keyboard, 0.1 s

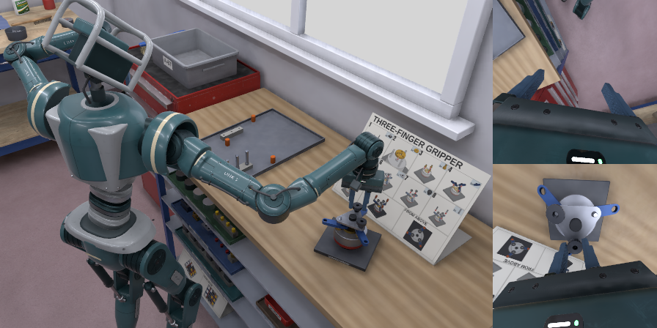R 318 886 983, 0 100 -1, -97 0 26, 27. L -494 750 1478, 0 100 0, -100 0 3, 110. Base. Camera 1023, -1 60 80, 100 1 0

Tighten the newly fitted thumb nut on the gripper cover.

R> z14
